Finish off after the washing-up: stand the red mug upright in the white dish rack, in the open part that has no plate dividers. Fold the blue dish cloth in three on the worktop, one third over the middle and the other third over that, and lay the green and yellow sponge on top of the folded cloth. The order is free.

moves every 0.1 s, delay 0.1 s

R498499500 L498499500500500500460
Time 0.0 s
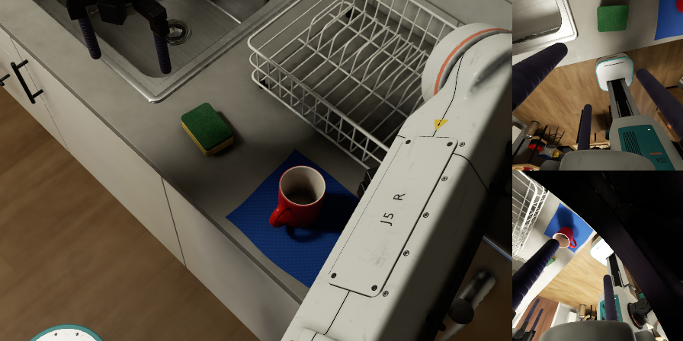C560 R548653319500600500572500430116e492605238 L455674402500600500572500430116e361593377

L502501498500504499460
L507503496500509497460
L516508492499518495460
L526512486499529492482
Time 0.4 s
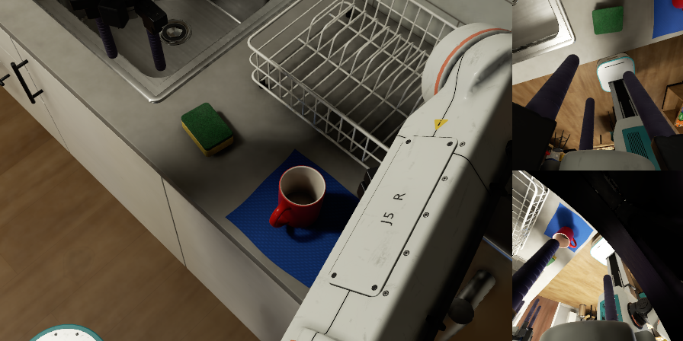C560 R548653319500600500572500430116e492605238 L459676400504600499560497420076e362595380

L532515483501535490500
L534516482502537489500e511523528
L535516482503538488500
L536516482505539487500
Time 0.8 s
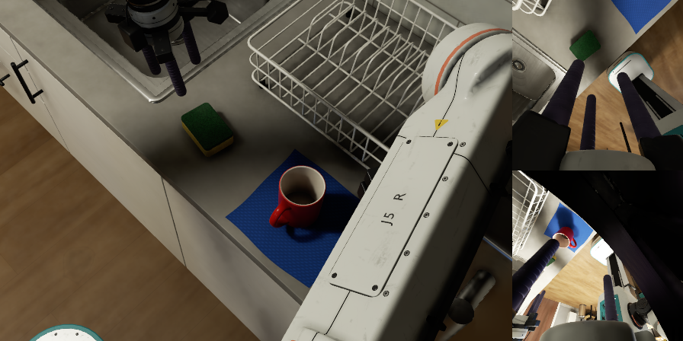C560 R548653319500600500572500430116e492605238 L475683392518598495507494400060e366604390

L536515482506538486500
L535515481507537486500
L535515482509537486500e517529520
L536516482511536485500e519532519
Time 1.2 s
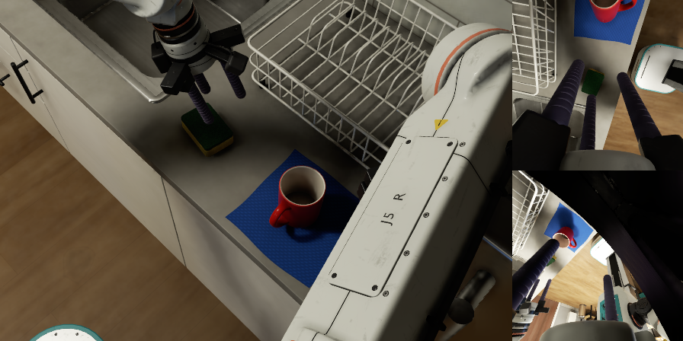C560 R548653319500600500572500430116e492605238 L491691384532594492451509413060e373614399

L536516482511534485500
L536516483512532486500
L536516484512528488500
L536517484510524489500
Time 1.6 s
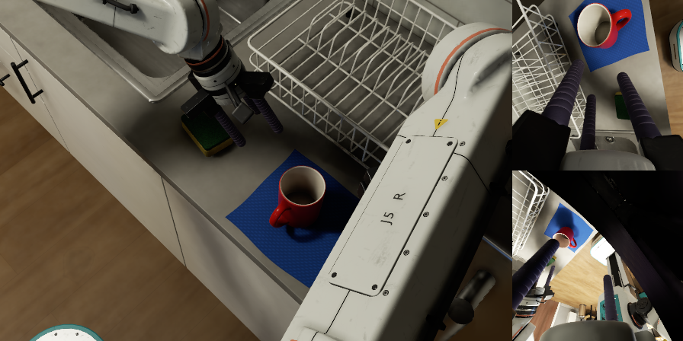C560 R548653319500600500572500430116e492605238 L508698377545589488421534450060e383626403

L529514488508518491500
L519509492506511493500e515518501
L509504496503505496500
L502501498501502498500
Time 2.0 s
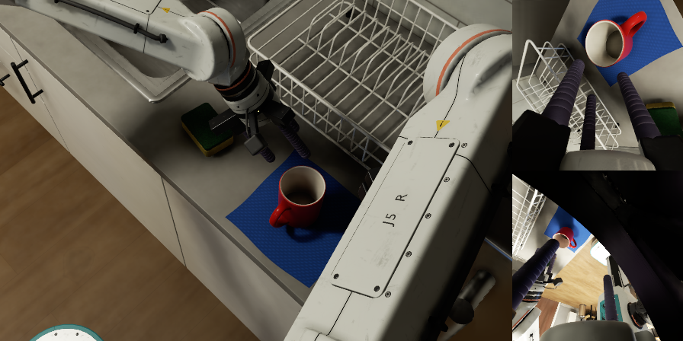C560 R548653319500600500572500430116e492605238 L518703373551585487416545469060e390633403

hold
L498499500
hold
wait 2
L497498500
